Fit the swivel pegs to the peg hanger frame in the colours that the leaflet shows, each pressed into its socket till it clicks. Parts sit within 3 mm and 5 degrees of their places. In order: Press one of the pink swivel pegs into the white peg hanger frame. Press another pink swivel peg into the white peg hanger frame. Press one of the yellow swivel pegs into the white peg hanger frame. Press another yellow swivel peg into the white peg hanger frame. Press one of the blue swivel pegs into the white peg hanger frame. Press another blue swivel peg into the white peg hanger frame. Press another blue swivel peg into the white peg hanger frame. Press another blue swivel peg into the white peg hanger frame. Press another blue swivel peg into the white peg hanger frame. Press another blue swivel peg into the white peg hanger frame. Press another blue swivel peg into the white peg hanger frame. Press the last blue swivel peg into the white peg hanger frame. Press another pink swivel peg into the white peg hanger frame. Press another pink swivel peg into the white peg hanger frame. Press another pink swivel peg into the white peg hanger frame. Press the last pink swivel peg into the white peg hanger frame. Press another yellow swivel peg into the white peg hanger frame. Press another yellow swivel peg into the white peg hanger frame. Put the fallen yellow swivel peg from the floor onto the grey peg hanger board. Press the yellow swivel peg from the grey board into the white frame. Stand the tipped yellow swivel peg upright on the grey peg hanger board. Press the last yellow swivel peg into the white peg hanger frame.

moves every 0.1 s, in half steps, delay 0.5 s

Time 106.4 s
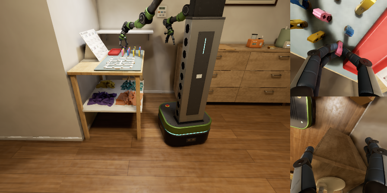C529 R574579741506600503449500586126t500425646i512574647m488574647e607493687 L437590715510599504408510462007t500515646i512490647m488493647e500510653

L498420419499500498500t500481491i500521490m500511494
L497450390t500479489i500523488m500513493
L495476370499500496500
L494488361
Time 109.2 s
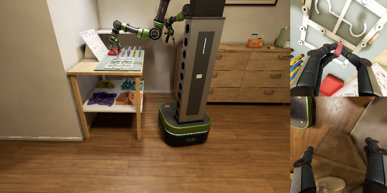C529 R574579741506600503449500586126t500425646i512574647m488574647e607493687 L431582620516599506409517463001t500511644i512490647m488497645e522538604

L503526501
L502526499
L504528499
L504526499t500484493i500522489m500507497
Lt500482491i500523487m500509495
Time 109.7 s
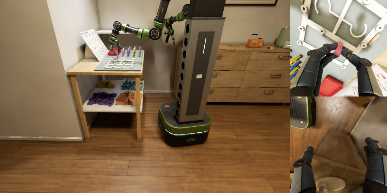C529 R574579741506600503449500586126t500425646i512574647m488574647e607493687 L431585620516599503410516460001t500511644i512490647m488497645e522538605

Lt500480490i500525486m500510495
hold
L504514499500500500500t500481491
Li500526486
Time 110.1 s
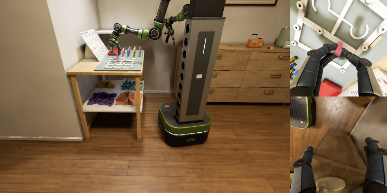C529 R574579741506600503449500586126t500425646i512574647m488574647e607493687 L431588620515599501410514458001t500511644i512490647m488497645e521538605

hold
L506510498t500490496i500514494m500505498
L505508497t500499500i500501500m500501500
L503504498t500501500i500499500m500499500
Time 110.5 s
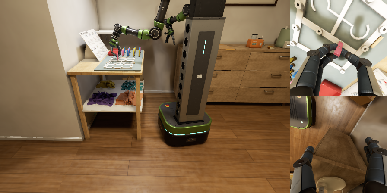C529 R574579741506600503449500586126t500425646i512574647m488574647e607493687 L431589620515599501410514458000t500510643i512490646m488497644e521538605

L503500498t500503500i500498500m500497500
L504492499t500504500i500497500m500496500
L503476498t500509501i500492500m500486501
L504456499t500512501i500488499m500481501
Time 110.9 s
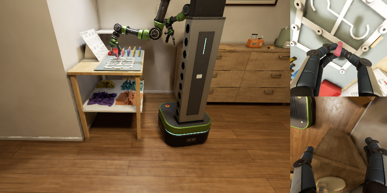C529 R574579741506600503449500586126t500425646i512574647m488574647e607493687 L431589620515599501410514458001t500511644i512489646m488497645e522538605

L506432501t500508501i500491500m500485501
L512426518t500504501i500495500m500492501
L525432543t500502501m500497501
L542450571501502502500
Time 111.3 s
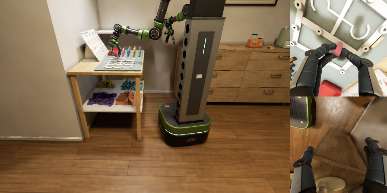C529 R574579741506600503449500586126t500425646i512574647m488574647e607493687 L431588620515599501410514458011t500516644i512485647m488491645e522538605

L554470596
L564486611
L567494619501502502500
L570498619
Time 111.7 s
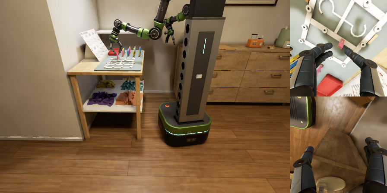C529 R574579741506600503449500586126t500425646i512574647m488574647e607493687 L433578623515599501410514458031t500524645i512476646m488477646e521538606

L568498620503502501500
L568498620503502501500
L568498620504502502500
L568498620
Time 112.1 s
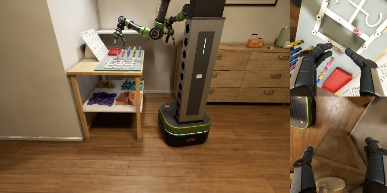C529 R574579741506600503449500586126t500425646i512574647m488574647e607493687 L440574638514599501410513459031t500525646i512476646m488477647e524538608

L568498620
L570498622
L568498620501502502500
L571498621502502503500
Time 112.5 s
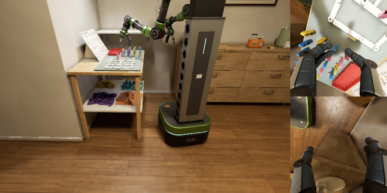C529 R574579741506600503449500586126t500425646i512574647m488574647e607493687 L453574660513599502409512460031t500525646i512476646m488477647e527538613

L568498620
L568498620504502502500
L567500619
L562510608
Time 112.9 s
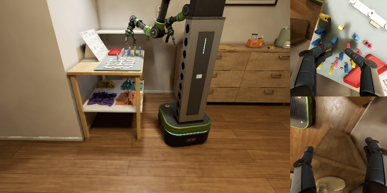C529 R574579741506600503449500586126t500425646i512574647m488574647e607493687 L464574681512599502409512461031t500525646i512476646m488477647e526536621

L552524590
L539532563
L525532536
L513524515
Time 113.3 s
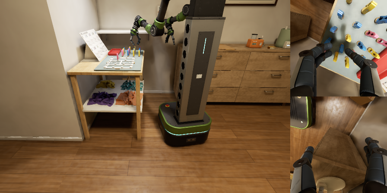C529 R574579741506600503449500586126t500425646i512574647m488574647e607493687 L474574701510599503408510462031t500525646i512476646m488477647e526533631

L506514505501500502500
hold
hold
hold
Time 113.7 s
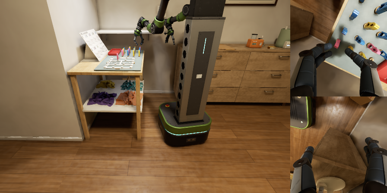C529 R574579742506600503449500586126t500425646i512574647m488574647e607493687 L481579714510599503408511462031t500525646i512476646m488477647e526530639

hold
L501518497t500495500i500505500m500505500
L502538499
L503548498t500495500i500505500m500505500
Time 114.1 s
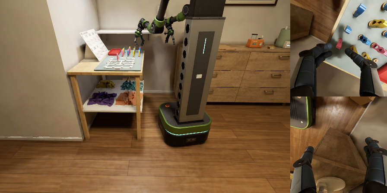C529 R574579741506600503449500586126t500425646i512574647m488574647e607493687 L482581714510599504408510462031t500525646i512476646m488477647e526530639

L502542499t500495500i500505500m500505500
L503526498t500495500i500505500m500505500
L502512499t500495500i500505500m500505500
Lt500495500i500505500m500505500
Lt500495500i500505500m500505500
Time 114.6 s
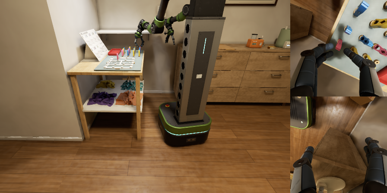C529 R574579741506600503449500586126t500425646i512574647m488574647e607493687 L482586715510599503408510462022t500520646i512480646m488481647e526530639

Lt500495500i500505500m500505500
L502496499t500499500i500501500m500505500
L502484499m500505500
L503468498t500498499i500502499m500503500
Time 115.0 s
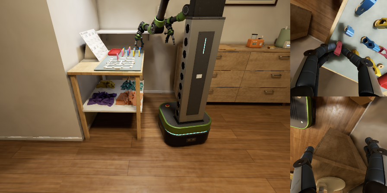C529 R574579741506600503449500586126t500425646i512574647m488574647e607493687 L482590715510599504408510462011t500514646i512486647m488487647e527530639

L502436496t500488495i500509497m500506497
L500408493t500480490i500515493m500512493
L497394478i500516494
L491398455t500483491i500518492
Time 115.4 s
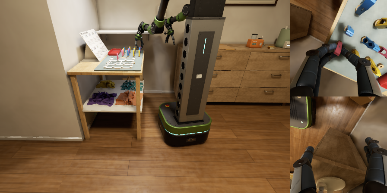C529 R574579741506600503449500586126t500425646i512574647m488574647e607493687 L482589715510599504408510462006t500512646i512487647m488491647e527530639

L484424424t500481490i500520491m500511495
L475450396501500497500t500479489i500522490m500513494
L470474375t500478488i500523489m500513493
L467488365t500479488
